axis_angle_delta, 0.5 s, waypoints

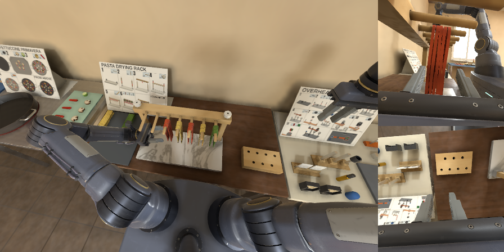R 386 -398 372, 0 0 -100, 0 100 0, 30. L 357 190 158, -1 -95 31, -100 1 0, 57. Base. Camera 42 11 732, 55 9 -83, 16 -99 0

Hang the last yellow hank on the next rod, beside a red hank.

right position: 0.0 0.0 0.0
left position: -3.9 10.8 2.2; rotation: 0.78 0.61 -0.13 18.0; gripper: 5.2
base: 0.0 0.0 0.0
